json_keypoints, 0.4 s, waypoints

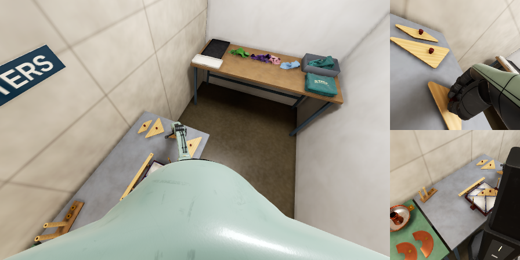R 671 155 852, 0 0 -100, 95 32 0, 7, tips 20 41 148, 31 66 150, 8 69 150, -13 50 70. Base. Camera 99 -1 1808, 54 -1 -84, -1 -100 0
{"arm": {"points": [670.6, 154.7, 972.2, 658.1, 150.4, 852.2, 683.6, 159.0, 852.3], "thumb": [19.6, 41.1, 148.1], "index": [30.9, 65.7, 150.0], "middle": [8.0, 68.6, 149.5], "ring": [-13.3, 49.7, 70.3]}, "base": [0.0, 0.0, 0.000]}

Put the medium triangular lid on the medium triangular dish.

{"arm": {"points": [671.2, 155.7, 1004.9, 662.0, 152.5, 884.9, 680.9, 159.0, 884.9], "thumb": [21.3, 57.9, 142.9], "index": [28.9, 57.0, 146.9], "middle": [7.2, 61.0, 146.1], "ring": [-13.3, 50.9, 67.2]}, "base": [0.2, 0.0, 0.000]}
